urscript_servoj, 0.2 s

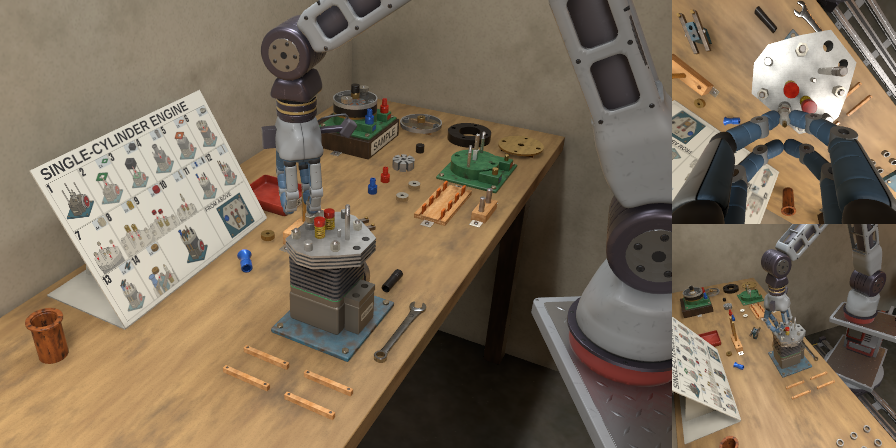R joints 24 21 105 0 54 -125, 760 -208 220, 0 0 -100, -20 98 0, 7, tips 19 -11 146, 18 13 146, -18 6 145, -18 -8 144. Torso joints 399. Base. Camera 755 753 761, -5 -85 -52, -100 6 0
servoj([0.4125, 0.3647, 1.8364, -0.0026, 0.9360, -2.1817])
rq_move(240)
set_thumb([0.019, -0.011, 0.146])
set_index([0.018, 0.013, 0.146])
set_middle([-0.018, 0.006, 0.145])
set_ring([-0.018, -0.008, 0.144])
set_torso([0.399])
set_base([0.000, 0.000, 0.0000])

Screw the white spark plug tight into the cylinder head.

servoj([0.4281, 0.3716, 1.8241, -0.0048, 0.9431, -1.6528])
rq_move(255)
set_thumb([0.019, 0.009, 0.135])
set_index([0.018, -0.018, 0.128])
set_middle([-0.018, -0.019, 0.128])
set_ring([-0.018, 0.017, 0.129])
